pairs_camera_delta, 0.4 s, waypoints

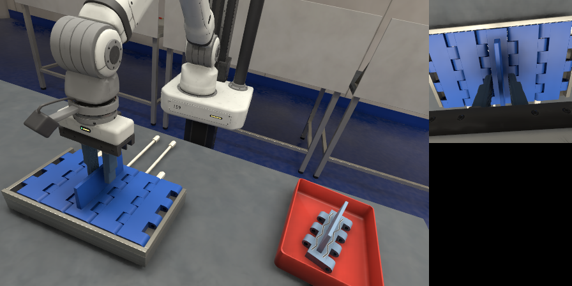R -209 54 461, -17 82 55, -93 -31 17, 25. Camera 414, 16 -82 -55

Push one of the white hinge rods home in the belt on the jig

position x=+13 y=-34 z=+6 rotation rx=+0.7 ry=+0.4 rz=+0.1 grip=+5
